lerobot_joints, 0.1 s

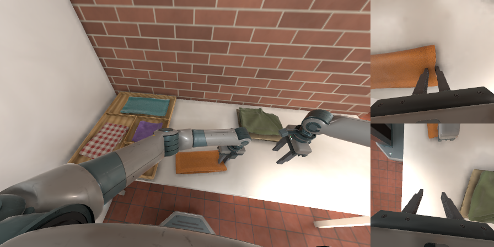R joints 85 67 -109 114 78 -70 -41, 497 -409 961, 0 0 -100, 100 0 0, 60. L joints 53 -11 -85 66 51 -92 88, 500 -164 816, -2 12 -99, 20 -97 -13, 24. Torso joints 856. Base. Head 8 50. Camera 131 6 1577, 63 9 -77, 14 -99 0
{"right_j1.pos": 85.3, "right_j2.pos": 67.0, "right_j3.pos": -108.8, "right_j4.pos": 113.7, "right_j5.pos": 78.2, "right_j6.pos": -69.6, "right_j7.pos": -40.6, "right_grip.pos": 47, "left_j1.pos": 52.5, "left_j2.pos": -11.0, "left_j3.pos": -85.2, "left_j4.pos": 65.6, "left_j5.pos": 51.2, "left_j6.pos": -92.5, "left_j7.pos": 88.1, "left_grip.pos": 18, "t1.pos": 856.1, "forward.pos": 0.0, "left.pos": 0.0, "turn_left.pos": 0.0, "pan.pos": 7.9, "tilt.pos": 50.0}

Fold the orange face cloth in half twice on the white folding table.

{"right_j1.pos": 85.3, "right_j2.pos": 67.0, "right_j3.pos": -108.8, "right_j4.pos": 113.7, "right_j5.pos": 78.3, "right_j6.pos": -69.7, "right_j7.pos": -40.6, "right_grip.pos": 47, "left_j1.pos": 52.3, "left_j2.pos": -11.0, "left_j3.pos": -85.5, "left_j4.pos": 64.9, "left_j5.pos": 51.3, "left_j6.pos": -92.7, "left_j7.pos": 87.6, "left_grip.pos": 16, "t1.pos": 855.6, "forward.pos": 0.1, "left.pos": 0.1, "turn_left.pos": 0.0, "pan.pos": 7.9, "tilt.pos": 50.0}
